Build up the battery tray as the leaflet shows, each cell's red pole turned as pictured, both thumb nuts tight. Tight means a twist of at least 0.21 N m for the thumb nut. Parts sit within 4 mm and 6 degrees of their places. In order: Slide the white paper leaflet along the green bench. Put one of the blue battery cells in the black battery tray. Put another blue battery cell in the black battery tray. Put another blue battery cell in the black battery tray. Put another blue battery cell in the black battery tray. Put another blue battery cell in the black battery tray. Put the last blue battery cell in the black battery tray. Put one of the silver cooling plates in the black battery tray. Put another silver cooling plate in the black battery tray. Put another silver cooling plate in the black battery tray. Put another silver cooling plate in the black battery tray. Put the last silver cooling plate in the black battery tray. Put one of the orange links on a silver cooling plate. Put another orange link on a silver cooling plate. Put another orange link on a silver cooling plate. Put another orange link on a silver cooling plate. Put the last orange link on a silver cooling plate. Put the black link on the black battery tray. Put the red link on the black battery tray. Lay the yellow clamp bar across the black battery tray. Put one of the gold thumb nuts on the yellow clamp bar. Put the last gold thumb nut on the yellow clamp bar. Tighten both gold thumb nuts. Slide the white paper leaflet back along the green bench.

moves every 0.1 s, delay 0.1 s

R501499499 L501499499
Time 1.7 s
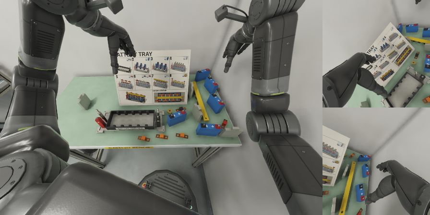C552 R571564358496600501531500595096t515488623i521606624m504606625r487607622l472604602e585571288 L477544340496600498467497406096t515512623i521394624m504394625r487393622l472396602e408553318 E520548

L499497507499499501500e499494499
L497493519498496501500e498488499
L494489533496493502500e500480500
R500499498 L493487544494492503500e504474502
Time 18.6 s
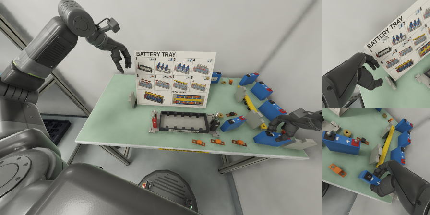C552 R625617297490595470516531594022t515527624i524564625m505564625r490540562l479540556e639571214 L466565364505599488471490405036t515479624i524428625m506428626r490460566l479461559e394554306 E520548

L501514488508504507500
Rr500500497l500500498 L501515492505502504500
L500510496502501502500
Rr500501498l500501498
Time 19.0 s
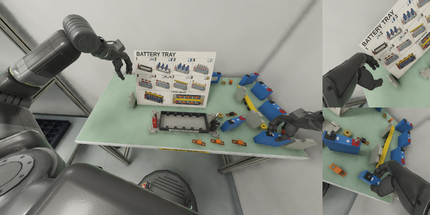C552 R625617297490595470516531594022t515527624i524564625m504564625r490540559l479540553e639571214 L466571360496600498467497406036t515479624i524428625m506428626r490460566l479461559e390554302 E520548

hold
hold
Rt503536485r499501499l500501499
hold
R500500499 L500499500
Rr500502499
R501500499
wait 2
R500498499
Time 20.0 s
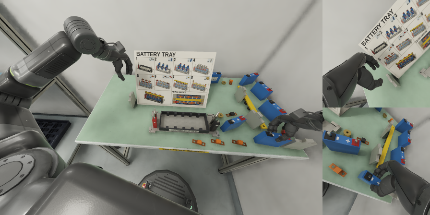C552 R626617297490595470516531594022t515526624i524564625m504564625r490543556l478542551e639571214 L466571360496600498466497406036t515479624i524428625m506428626r490460566l479461559e390555302 E520548

R500495499
R498483500
R495470502
R485460507501499500500
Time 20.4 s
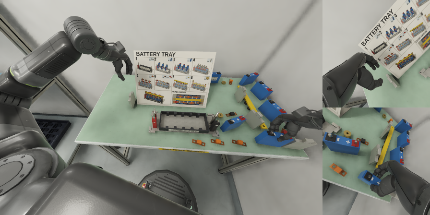C552 R625613297490595470516531594022t515527624i524564625m504564625r490543556l478542551e639571214 L466571360496600498466497406036t515479624i524428625m506428626r490460566l479461559e390555302 E520548

R474457512500498500500
R466460517500498500500e496497538 L499500500
R463466519500498500500e494497540
R460473520500498500500e491499542
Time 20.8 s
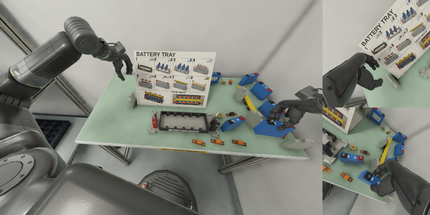C552 R614597303491595470514531594022t515527624i524564625m504564625r490543556l478542551e638570225 L466572360496600498466497406036t515479624i524428625m506428626r490460566l479461559e390555302 E520548

R457476521500498500500t502536484i497480492e490494543
R453479522500498500500e490483542
R451480523500498501500e489477541
R450481523e485474542
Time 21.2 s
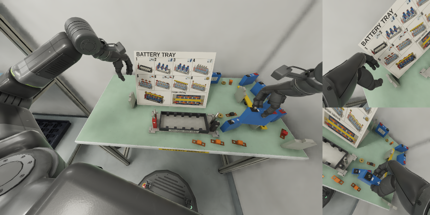C552 R596588312492595470511531595022t514527624i524564625m504564625r490543556l478542551e635566242 L466572360496600498467497406036t515479624i524428625m506428626r490460566l479461559e390555302 E520548

R450481523500502500500t503535485m501479490e482473541
R450480521500507500500e480467538
R453481518500512500500e478467535
R461484514501517501500e480467527
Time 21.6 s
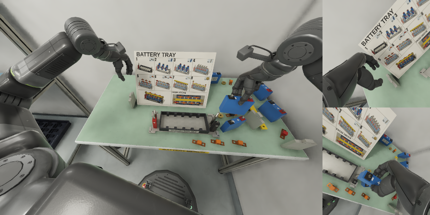C552 R575581322490595470516531594022t514527624i524564625m503564626r490543556l478542551e628555259 L466572360496600498466497406036t515479624i524428625m506428626r490460566l479461559e390555302 E520548

R469488509501519501500e482468520
R478490504501519500500e486471513
R483492501500519500500e486473511
R486493500500520500500e488476508
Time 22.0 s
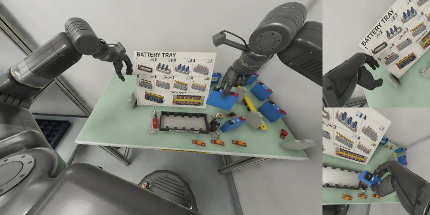C552 R562577327482595474541531586022t514527624i524564625m503564626r490543556l478542551e620542268 L466572360496600498467497406036t515479624i524428625m506428626r490460566l479461559e390554302 E520548

R488493499500520500500e489477506
R490495497500519500500e490479505
R492496496500519500500e490477502
R493495496500520500500m502478489e490479502
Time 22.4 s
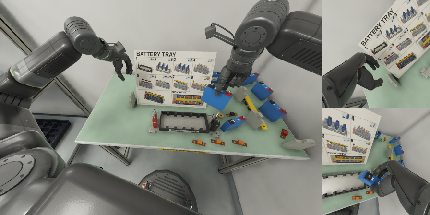C552 R557576327476595480563531571022t514527624i524564625m503564626r490543556l478542551e616532271 L466572360496600498466497406036t515479624i524428625m506428626r490460566l479461559e391555302 E520548

R493496496500520500500e490479501 L501499498
R493497496500519500500e489479501
R493498496500519500500m497481490e489479500
R493501496500519501500e489487503
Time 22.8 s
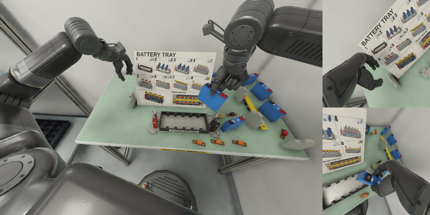C552 R554575328471595488581531550021t513527624i524562625m509564626r490543556l478542551e611523272 L466572360496600498466497406036t515479624i524428625m506428626r490460566l479461559e391555302 E520548

R493503496500520500500t506536485m497480490e489494506
R494506496500520500500m498479489e489499508
R494510496500519500500e490495505
R495516496500519500500e489494505
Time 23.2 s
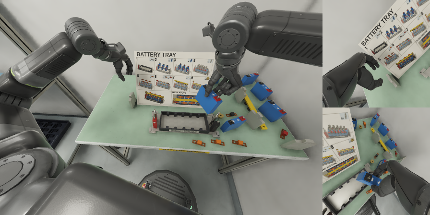C552 R551578328469595497592531525021t513527624i524563625m506565626r490543556l478542551e607519274 L466572360496600498466497406036t515479624i524428625m506428626r490460566l479461559e391555302 E520548

R494520496500518500500e491499506
R495529496500516500500t506536485m501478489e491508510
R495536497500513500500
R497539497500509500500
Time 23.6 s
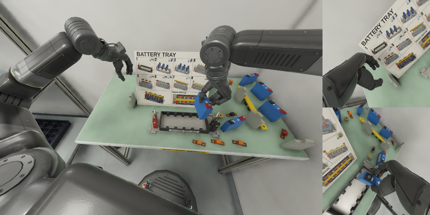C552 R549589328470595505595530502021t514527624i524563625m508564625r490543556l478542551e603520277 L466572360496600498466497406036t515479624i524428625m506428626r490460566l479461559e391555302 E520548

R498536497500505500500m495481491
R500530498
R501522498t507536485
R501512498m498479490
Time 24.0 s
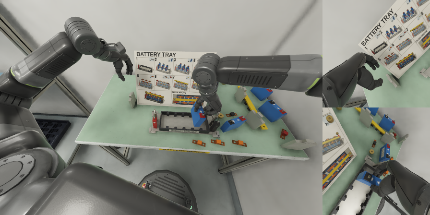C552 R548604327470595506595530495021t514527624i524563625m507564626r490543556l478542551e602528280 L466572360496600498466497406036t515479624i524428625m506428626r490460566l479461559e391555302 E520548

R501504498
hold
R501498499
hold
hold
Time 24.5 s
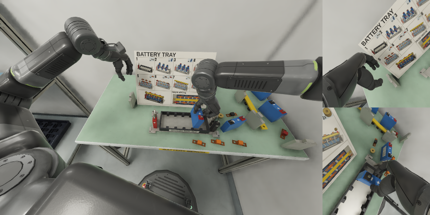C552 R549607327470595507595530495021t515527624i524563625m509564625r490543556l478542551e602530281 L466572360496600498466497406036t515479624i524428625m506428626r490460566l479461559e391555302 E520548

R501498499501501501500
R501498499500501500500
R500497498500501497500
R500496497499502494500
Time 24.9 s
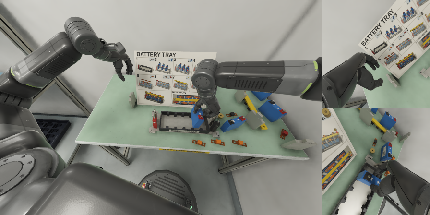C552 R549607327470595507595530494021t515527624i524563625m509564625r490543556l478542551e602530281 L466572360496600498467497406036t515479624i524428625m506428626r490460566l479461559e391555302 E520548

R500496496499502493500
R501496497498502493500
R501498497499502495500t506536484m496480490
R501500498
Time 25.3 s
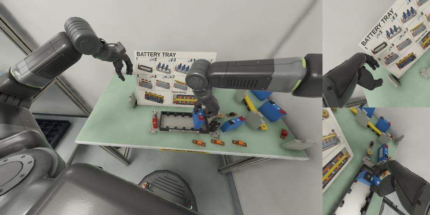C552 R549607326480598505597521491021t516527624i524563625m509563625r490543556l478542551e597529283 L466572360496600498466497406036t515479624i524428625m506428626r490460566l479461559e391555302 E520548

R501500498500500500500
hold
hold
hold
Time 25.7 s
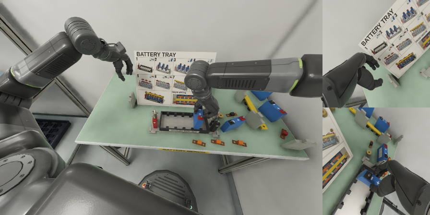C552 R550607326481598505598520491021t518527624i524563625m506563625r490543556l478542551e597529284 L466572360496600498466497406036t515479624i524428625m506428626r490460566l479461559e391555302 E520548

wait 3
R501497498
Rt503536485
hold
hold
R501497500499497501500
R501497500499495502500
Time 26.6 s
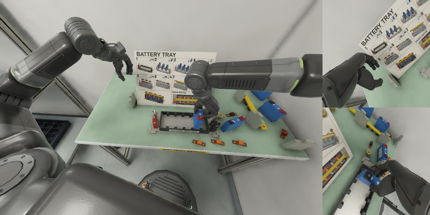C552 R550607326480598505598520491021t517527624i524563625m506563625r490543556l478542551e597529284 L466572360496600498466497406036t515479624i524428625m506428626r490460566l479461559e391555302 E520548

R501497500498493503500
R502498499498493504500t502536485i497481493
R503499500498496505500e507500496
R504501500497499506500
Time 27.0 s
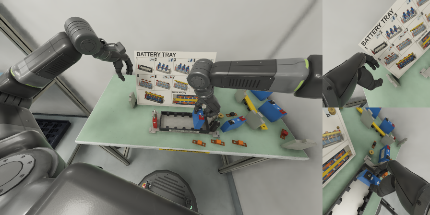C552 R549607326476597500597524499021t517527624i523564625m506563625r490543556l478542551e599529283 L466572360496600498466497406036t515479624i524428625m506428626r490460566l479461559e391555302 E520548

R504501501498503504500
R504500500499505501500
R503499501500505500500
R502499501
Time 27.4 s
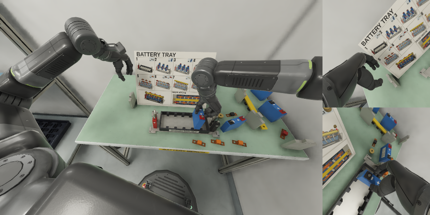C552 R550608327471596499596528495021t517527624i523564625m506563625r490543556l478542551e601530282 L466572360496600498466497406036t515479624i524428625m506428626r490460566l479461559e391555302 E520548

R502500500502500500500
R501501498504499500500t501536485m499480489
R501500498503497499500
R501499498502494498500
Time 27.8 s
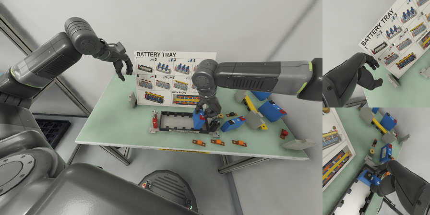C552 R551609327472596502596529495021t516527624i523564625m505563625r490543556l478542551e601531282 L466572360496600498466497406036t515479624i524428625m506428626r490460566l479461559e391555302 E520548

R500500497502495497500
R498502497503498496500
R496503496502500495500
R496503496502501494500
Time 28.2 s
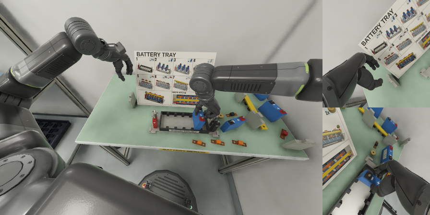C552 R550610327476597504597524501021t515527624i523564625m504563625r490543556l478542551e600530282 L466572360496600498466497406036t515479624i524428625m506428626r490460566l479461559e391555302 E520548

R497502497
R499500498501500498500
hold
hold
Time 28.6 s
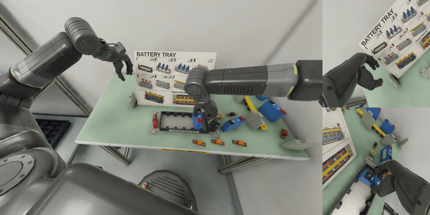C552 R550612326481598505598519501021t515527624i523564625m504563625r490543556l478542551e597531284 L466572360496600498466497406036t515479624i524428625m506428626r490460566l479461559e391555302 E520548

hold
R500501498
R500505498t501536485m501479488
R500506498
R500505498500500499500t500527490i498486495m502483491
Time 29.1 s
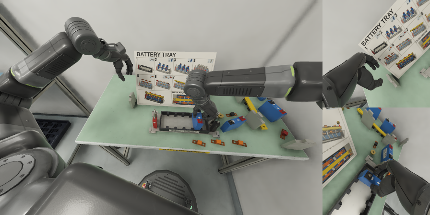C552 R550614326481598505598519501021t515527624i523564625m503562625r490543556l478542551e597531284 L467572360496600498466497406036t515479624i524428625m506428626r490460566l479461559e391555302 E520548

Rt500510498i500495499m502494498
Rt500499500i500501500m501501500
R501497498i500502500m499502500
R501496498t499499500i500502500m499502500
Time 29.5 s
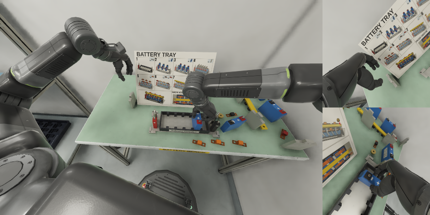C552 R549615326482598505598518501025t516524624i523565625m504564625r490543556l478542551e596532285 L466572360496600498466497406036t515479624i524428625m506428626r490460566l479461559e391555302 E520548

R501495498t499499500i500502500m500502500
R501493499t500496499i500505500m500506500r500499501l500499501
R501483500t500493499i501508500m501509500r500499502l500500503e499489497 Le500501500
R500473499500499500500t500495500m502508500r500498506l500499504e499481495
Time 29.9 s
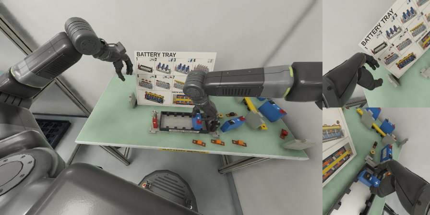C552 R550613326482598505598518501032t515522624i522569625m504568625r490542556l478541552e596531285 L467572360496600498466497406036t515479624i524428625m506428626r490460566l479461559e391555302 E520548

R498467488500493498500t500498500r500499504l501497504e502478492
R495467477500487496500t500499501i500503500m502503500r500499507l501498505e501477491
R493473469500484495500t500496500i500506500m501506500r500499505
R491478467501482494500r500499503
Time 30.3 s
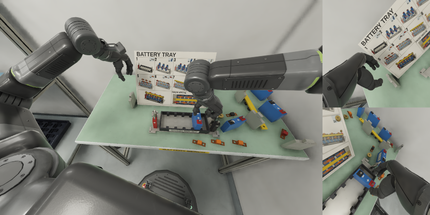C552 R548600320485599503598514513043t515517624i523575625m506575625r490541563l479539557e597523281 L466572360496600498466497406036t515479624i524428625m506428626r490460566l479461559e391555302 E520548

R491483467501481494500r500500502l500500502 L501498499
R491485469501482494500r500500501
R492486471501483495500
R492486472502484495500
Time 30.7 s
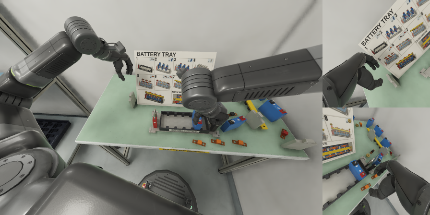C552 R544593307493600503592505539051t515514624i523580625m506580625r490540566l478539560e596515278 L467572360496600498466497406036t515479624i524428625m506428626r490460566l479461559e391555302 E520548

R494488477501487496500
R496491483501491498500
R499496491500495499500
hold
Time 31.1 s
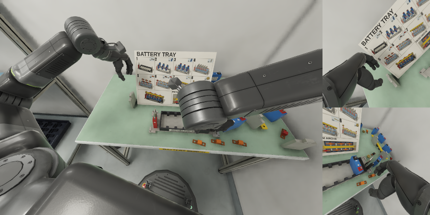C552 R541589298498600504584500554051t515514624i523580625m506580625r490540566l478539560e594510277 L467572360496600498466497406036t515479624i524428625m506428626r490460566l479461559e391555302 E520548

hold
hold
hold
hold
B501500504
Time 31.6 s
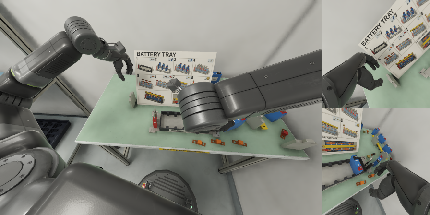C552 R541589298498600504584500554051t515514624i523580625m506580625r490540566l478539560e594510276 L467572360496600498466497406036t515479624i524428625m506428626r490460566l479461559e391555302 E520548

B504501515
B509501531
B513502546
B516502558
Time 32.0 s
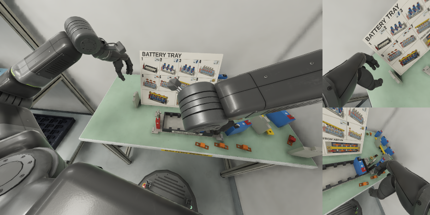C552 R541589298498600504584500554051t515514624i523580625m506580625r490540566l478539560e595510275 L466571360496600498466497406036t515479624i524428625m506428626r490460566l479461559e392555304 E520548

R501499501 B519503566
B520503569
B520503570
B518503566
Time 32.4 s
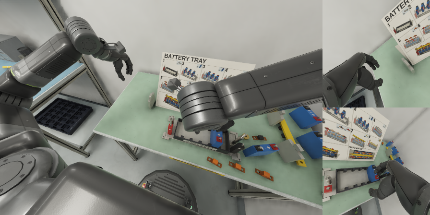C552 R541589298498600504584500554051t515514624i523580625m506580625r490540566l478539560e595510273 L466572360496600498466497406036t515479624i524428625m506428626r490460566l479461559e393555304 E520548

B516502556
B513502546
B508501531
B504501514
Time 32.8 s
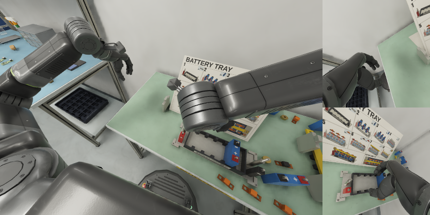C552 R541589298498600503584500554051t515514624i523580625m506580625r490540566l478539560e595510274 L466572359496600498466497406036t515479624i524428625m506428626r490460566l479461559e392555302 E520548

hold
hold
hold
hold
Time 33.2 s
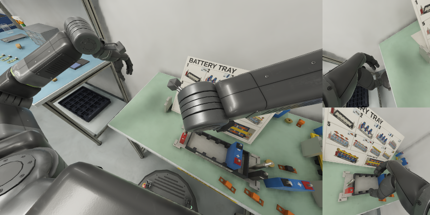C552 R542588298498600504584500554051t515514624i523580625m506580625r490540566l478539560e594510276 L467571360496600498466497406036t515479624i524428625m506428626r490460566l479461559e391555302 E520548

R508489500500499500500e504484487
R517479501501497501500e515477474
R533477502502495501500
R548484503502493502500
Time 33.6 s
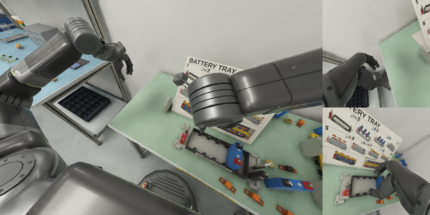C552 R546583299497600504582500557051t515514624i523580625m506580625r490540566l478539560e598505271 L467572360496600498466497406036t515479624i524428625m506428626r490460566l479461559e391555302 E520548

R555490506503492502500
R555495507503492502500
R554498507503492501500
R555499506502491502500
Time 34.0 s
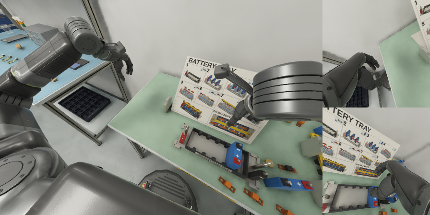C552 R567580301493600507575500566051t515514624i523580625m506580625r490540566l478539560e620510253 L466571360496600498466497406036t515479624i524428625m506428626r490460566l479461559e390555302 E520548

R556500505502491502500
R559501505503491502500
R559501505503491502500
R558500505503492502500
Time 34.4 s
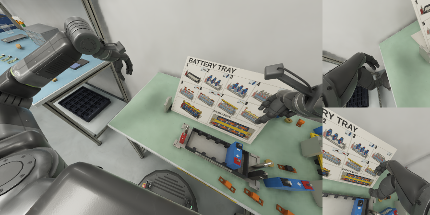C552 R591580304489599509566500575051t515514624i523580625m506580625r490540566l478539560e636524229 L466571360496600498466497406036t515479624i524428625m506428626r490460566l479461559e390555302 E520548

R557500506503492502500
R556499507502492502500
R556499508502491502500
R556499509502491502500
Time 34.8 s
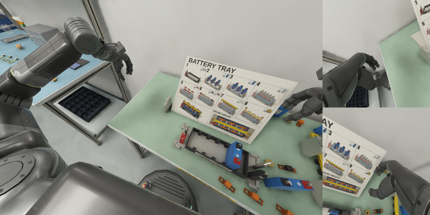C552 R614580307484598510557500582051t515514624i523580625m506580625r490540566l478539560e641537210 L466571360496600498466497406036t515479624i524428625m506428626r490460566l479461559e390555302 E520548

R554502511503492502500e499505489
R553503515503493503500e500500499
R550505521503493503500
R546508528502494503500
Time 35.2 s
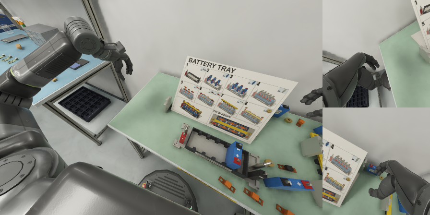C552 R636581312478597512547500588051t515514624i523580625m506580625r490540566l478539560e641540206 L466571360496600498466497406036t515479624i524428625m506428626r490460566l479461559e390555302 E520548

R537511537502496503500
R527514544503498504500
R519518545503499504500
R514522541502500503500
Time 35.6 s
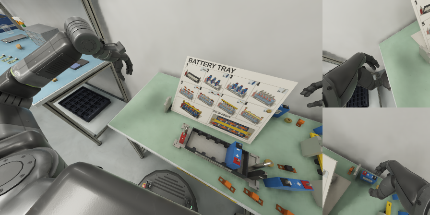C552 R651586327472595513542500591051t515514624i523580625m506580625r490540566l478539560e640538219 L466571360496600498467497406036t515479624i524428625m506428626r490460566l479461559e390555302 E520548

R510526534502500502500
R506529524e494509528
R502528514501500501500
R499523506
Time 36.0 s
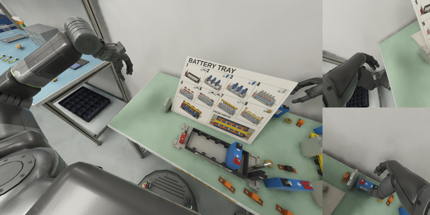C552 R655597340469594515542499591051t515514624i523580625m506580625r490540566l478539560e638542235 L466572360496600498466497406036t515479624i524428625m506428626r490460566l479461559e390555302 E520548

R499514501
R499506499
hold
hold
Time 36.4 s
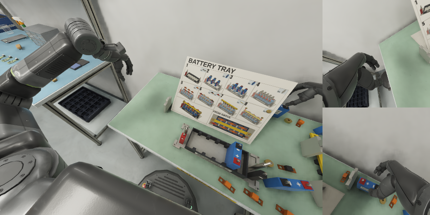C552 R655603341469594515542499591051t515514624i523580625m506580625r490540566l478539560e638545237 L466572360496600498466497406036t515479624i524428625m506428626r490460566l479461559e390555302 E520548

hold
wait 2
R498499500
hold
hold
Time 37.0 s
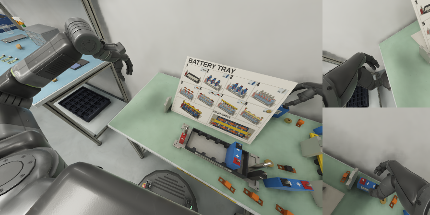C552 R655603341469594515542499591051t515514624i523580625m506580625r490540566l478539560e638545237 L466572360496600498466497406036t515479624i524428625m506428626r490460566l479461559e390555302 E520548

hold
R497506498
R494514498500501500500
R495521498
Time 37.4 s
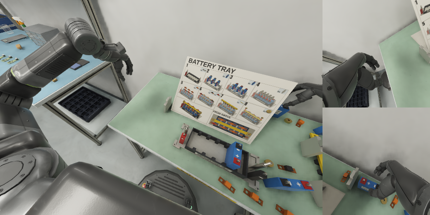C552 R654605341469594515542499591051t515514624i523580625m506580625r490540566l478539560e638545237 L466572360496600498466497406036t515479624i524428625m506428626r490460566l479461559e390555302 E520548

R497523499
R499521499
R499516500
R500508500501500500500
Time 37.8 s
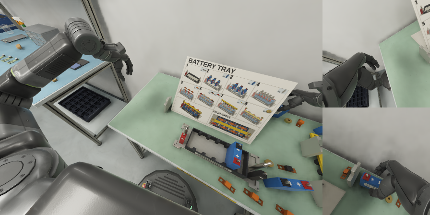C552 R653614341469594515543499591051t515514624i523580625m506580625r490540566l478539560e638549238 L466572360496600498466497406036t515479624i524428625m506428626r490460566l479461559e390555302 E520548

R500503499
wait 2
R499501499t500503500i500497500m500497500
Rt500505500i500495500m500495500
Rm500495500
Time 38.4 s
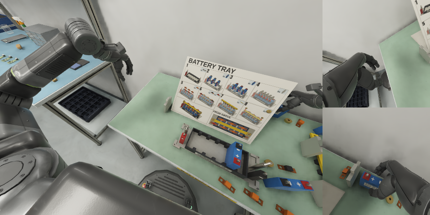C552 R654616341469594516543499591050t515514624i523579625m506580625r490540565l478539560e638550238 L466572360496600498466497406036t515479624i524428625m506428626r490460566l479461559e390555302 E520548

Rt500504500i500495500m500495500
Rt500504500i500495500m500495500
Ri500495500m500495500
Rt500503500i500495500m500495500
